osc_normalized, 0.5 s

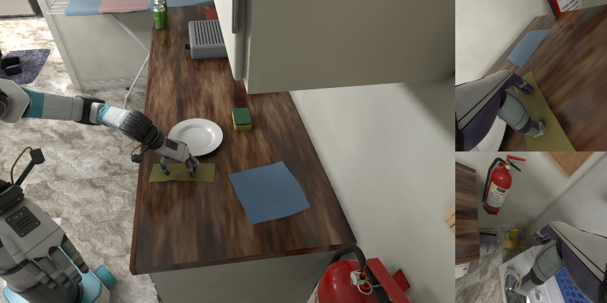R 492 99 232, 0 0 -100, 100 0 0, 93, tips 15 -10 122, 21 103 119, 4 105 123, -13 105 119, -28 101 98. L 381 495 15, -2 2 -100, -79 -61 1, 66, tips 15 -7 122, 23 -88 123, 6 -89 123, -8 -29 71, -17 -30 63. Camera 897 81 785, -42 55 -72, 79 61 0

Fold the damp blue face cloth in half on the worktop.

[0.000, 0.000, 0.000, 0.000, 0.000, 0.000, -1.00, 0.000, 0.000, 0.000, 0.000, 0.000, 0.000, 0.000, 0.000, 0.000, 0.000, 0.000, 0.000, 0.000, 0.000, 0.000, 0.188, 0.086, 0.249, -0.004, 0.006, -0.001, -0.60, 0.000, 0.035, 0.000, 0.000, -0.035, -0.007, 0.003, -0.035, -0.001, -0.005, -0.013, 0.035, -0.009, -0.005, 0.021]
